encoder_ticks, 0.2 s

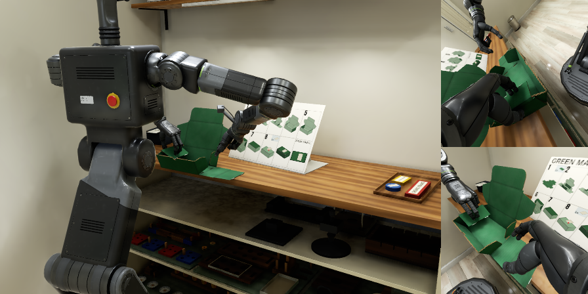R joints 16 77 -50 120 72 -19 36, 347 -220 928, -9 58 -81, 98 18 2, 63, tips 15 8 125, 24 86 126, 7 85 126, -10 41 66, -22 39 60. L joints 98 20 -141 88 -12 24 78, 422 44 888, 9 -4 -100, 22 97 -2, 44, tips 16 -19 124, 24 -78 125, 6 -77 125, -10 -41 60, -21 -40 55. Torso joints 393. Base. Camera -1172 -860 1367, 89 37 -25, 38 -93 -3
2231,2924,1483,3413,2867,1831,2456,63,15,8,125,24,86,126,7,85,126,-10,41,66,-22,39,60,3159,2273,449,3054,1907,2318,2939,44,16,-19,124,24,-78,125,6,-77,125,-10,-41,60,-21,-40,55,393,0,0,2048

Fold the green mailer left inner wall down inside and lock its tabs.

2149,2923,1512,3386,2809,1942,2571,63,15,8,125,24,85,126,6,85,125,-10,41,65,-22,39,60,3156,2265,441,3049,1904,2313,2942,29,16,-29,122,23,-71,124,6,-71,124,-10,-42,60,-21,-40,55,393,0,0,2048
